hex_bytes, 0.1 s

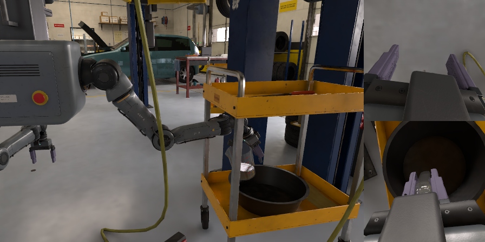R 375 480 1104, 55 83 12, 21 0 -98, 26. L -782 595 1274, 0 100 0, 99 0 12, 94. Base. Camera 982, 0 27 96, 100 0 0

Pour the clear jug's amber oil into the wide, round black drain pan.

8ED81B8477F28B67F3FFF800800800800800800000800800800
